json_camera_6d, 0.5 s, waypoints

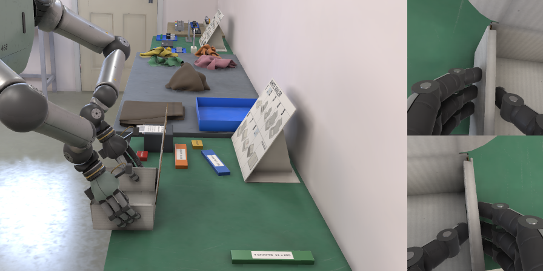R -203 225 1438, 56 80 20, 0 24 -97, 3, tips 0 -14 141, 23 8 146, 0 7 145, -23 7 145. L -217 126 1678, 56 80 21, 4 23 -97, 12, tips 0 26 143, 23 -1 144, 0 -3 147, -23 -5 147. Base. Camera 758, 4 -94 -35
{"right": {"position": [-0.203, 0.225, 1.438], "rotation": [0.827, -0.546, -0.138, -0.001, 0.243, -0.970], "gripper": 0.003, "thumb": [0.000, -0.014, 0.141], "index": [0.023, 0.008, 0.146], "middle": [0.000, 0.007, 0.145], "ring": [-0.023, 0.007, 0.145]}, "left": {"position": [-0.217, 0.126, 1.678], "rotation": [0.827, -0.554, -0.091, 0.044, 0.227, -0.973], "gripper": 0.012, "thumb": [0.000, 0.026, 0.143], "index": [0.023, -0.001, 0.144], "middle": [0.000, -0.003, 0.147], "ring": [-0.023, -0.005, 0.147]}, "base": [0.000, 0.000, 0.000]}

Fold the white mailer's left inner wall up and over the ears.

{"right": {"position": [-0.206, 0.229, 1.441], "rotation": [0.832, -0.538, -0.136, 0.004, 0.250, -0.968], "gripper": 0.000, "thumb": [0.000, 0.002, 0.133], "index": [0.023, -0.001, 0.142], "middle": [0.000, -0.003, 0.141], "ring": [-0.023, -0.003, 0.141]}, "left": {"position": [-0.218, 0.137, 1.678], "rotation": [0.837, -0.508, -0.203, 0.031, 0.415, -0.909], "gripper": 0.000, "thumb": [0.000, 0.007, 0.136], "index": [0.023, 0.008, 0.140], "middle": [0.000, 0.011, 0.139], "ring": [-0.023, 0.009, 0.140]}, "base": [0.000, 0.000, 0.000]}
